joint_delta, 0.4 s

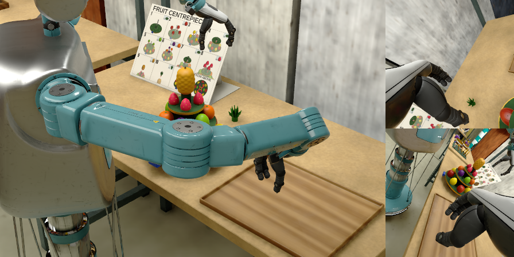R joints 96 53 -100 70 132 -82 -90, 482 -310 1083, 0 0 -100, -21 98 0, 42, tips 15 18 124, 21 75 126, 4 75 125. L joints 138 51 -134 106 81 -53 60, 532 292 1184, 0 0 -100, -100 -7 0, 75, tips 15 -1 125, 21 -91 125, 4 -92 125. Torso joints 404. Base. Camera 30 -1367 1897, 21 84 -51, 97 -26 -2

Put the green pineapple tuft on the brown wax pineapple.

R503501501501500498502501t500499500i500500500m500500500 L353515600428427487498487t500490500i500508500m500506500 T498 B500500500
